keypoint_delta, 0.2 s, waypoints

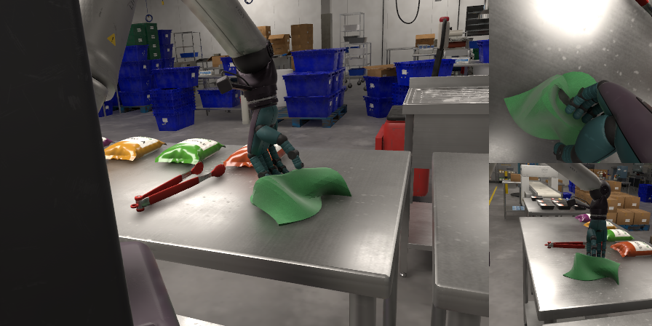R 66 236 740, 59 67 -46, -53 75 40, 44, tips 15 17 125, 21 76 125, 4 77 126, -13 77 122, -27 79 109. Camera 297, -2 27 96, 100 7 0

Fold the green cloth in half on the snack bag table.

R502507498503496498498503501t500500500i500500499m500500499r500500500l500501500
